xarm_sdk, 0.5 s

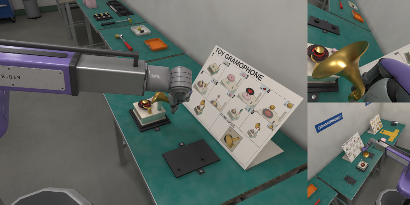R 685 -131 128, -3 4 -100, 60 80 1, 10, tips 15 35 122, 24 61 123, 6 58 122, -8 29 64, -17 31 57. Base. Camera 334 -717 692, 33 71 -62, 91 -42 -1
arm.set_servo_cartesian([684.8, -131.3, 127.8, 179.3, -2.8, 143.0])
arm.set_gripper_position(91)
arm.move_thumb(15.2, 34.6, 121.9)
arm.move_index(23.6, 61.0, 122.6)
arm.move_middle(6.2, 58.0, 122.1)
arm.move_ring(-7.7, 28.8, 64.4)
arm.move_little(-17.1, 30.5, 56.7)
base.move(0.0, 0.0, 0.0)

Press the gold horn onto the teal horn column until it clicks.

arm.set_servo_cartesian([670.4, -42.7, 143.0, 179.0, -4.7, 145.2])
arm.set_gripper_position(0)
arm.move_thumb(16.1, 43.1, 119.3)
arm.move_index(22.9, 56.8, 121.7)
arm.move_middle(6.0, 53.9, 120.4)
arm.move_ring(-8.0, 29.1, 63.4)
arm.move_little(-16.6, 30.5, 57.2)
base.move(-0.1, 0.0, 0.0)
